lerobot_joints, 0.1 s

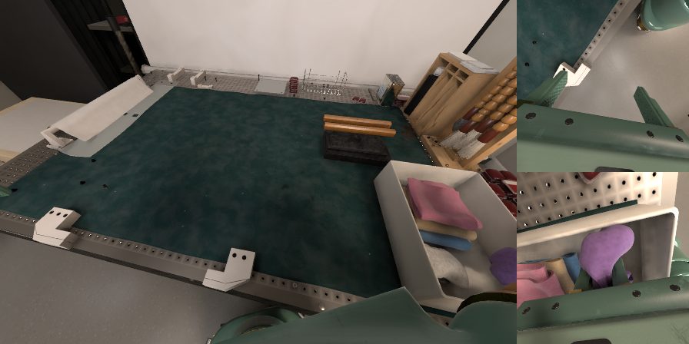R joints 112 145 -100 128 -137 113 -118, 124 -552 886, 0 0 -100, -91 42 0, 21. L joints 124 84 -93 122 147 -129 -3, 387 393 1033, 5 0 -100, -100 -1 -5, 106. Torso joints 259. Base. Camera 174 -17 1290, 63 -15 -76, -22 -97 0
{"right_j1.pos": 112.1, "right_j2.pos": 144.8, "right_j3.pos": -100.4, "right_j4.pos": 128.2, "right_j5.pos": -136.8, "right_j6.pos": 113.4, "right_j7.pos": -118.5, "right_grip.pos": 19, "left_j1.pos": 123.6, "left_j2.pos": 83.9, "left_j3.pos": -93.0, "left_j4.pos": 122.3, "left_j5.pos": 147.3, "left_j6.pos": -129.1, "left_j7.pos": -3.2, "left_grip.pos": 96, "t1.pos": 259.5, "forward.pos": 0.0, "left.pos": 0.0, "turn_left.pos": 0.0}

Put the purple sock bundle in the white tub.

{"right_j1.pos": 110.8, "right_j2.pos": 144.6, "right_j3.pos": -104.3, "right_j4.pos": 127.4, "right_j5.pos": -135.6, "right_j6.pos": 106.9, "right_j7.pos": -115.4, "right_grip.pos": 14, "left_j1.pos": 123.6, "left_j2.pos": 83.9, "left_j3.pos": -93.0, "left_j4.pos": 122.4, "left_j5.pos": 147.2, "left_j6.pos": -129.0, "left_j7.pos": -3.2, "left_grip.pos": 96, "t1.pos": 259.6, "forward.pos": 0.0, "left.pos": 0.0, "turn_left.pos": 0.0}
